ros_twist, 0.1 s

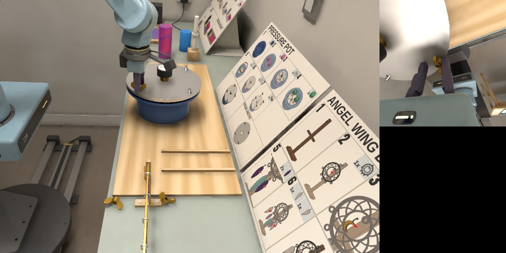R 512 -25 138, 0 0 -100, -18 -98 0, 30. Base. Camera 565 -737 549, 11 79 -60, 99 -8 8

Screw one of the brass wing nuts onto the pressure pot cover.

twist: {linear: {x: -0.001, y: -0.002, z: 0.052}, angular: {x: 0.00, y: 0.00, z: 0.00}}
gripper: {position: 0.030}
cmd_vel: {linear: {x: 0.000, y: 0.000}, angular: {z: 0.00}}
